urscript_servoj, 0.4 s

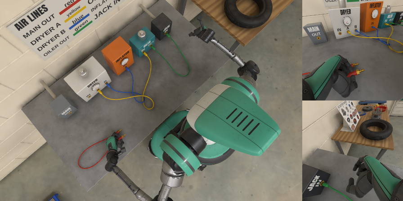R joints 6 53 7 119 28 -94 120, 483 -426 163, 58 24 -78, 0 -96 -29, 13, tips 17 27 106, 17 67 108, 6 43 74, -10 40 66, -21 39 59. L joints -43 45 33 114 94 -53 -14, 317 361 20, -5 -52 -85, -100 10 0, 1, tips 17 -34 106, 18 -57 108, 7 -44 65, -10 -41 58, -22 -41 53. Torso joints 314. Base. Camera 128 291 1347, 17 -17 -97, -69 -72 1
servoj([0.1009, 0.9188, 0.1251, 2.0824, 0.4869, -1.6322, 2.0861]) # right
rq_move(221) # right
set_thumb([0.017, 0.027, 0.106]) # right
set_index([0.017, 0.067, 0.108]) # right
set_middle([0.006, 0.043, 0.074]) # right
set_ring([-0.010, 0.040, 0.066]) # right
set_little([-0.021, 0.039, 0.059]) # right
servoj([-0.7568, 0.7911, 0.5802, 1.9883, 1.6370, -0.9253, -0.2496]) # left
rq_move(253) # left
set_thumb([0.017, -0.034, 0.106]) # left
set_index([0.018, -0.057, 0.108]) # left
set_middle([0.007, -0.044, 0.065]) # left
set_ring([-0.010, -0.041, 0.058]) # left
set_little([-0.022, -0.041, 0.053]) # left
set_torso([0.314])
set_base([0.000, 0.000, 0.0000])

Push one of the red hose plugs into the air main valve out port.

servoj([0.1019, 0.9185, 0.1236, 2.0812, 0.4863, -1.6318, 2.0861]) # right
rq_move(222) # right
set_thumb([0.017, 0.027, 0.107]) # right
servoj([-0.7913, 0.8787, 0.7333, 2.1167, 1.3943, -0.8744, 0.3507]) # left
rq_move(255) # left
set_thumb([0.020, -0.057, 0.092]) # left
set_index([0.024, -0.036, 0.092]) # left
set_middle([0.007, -0.044, 0.063]) # left
set_ring([-0.010, -0.042, 0.056]) # left
set_little([-0.022, -0.042, 0.051]) # left
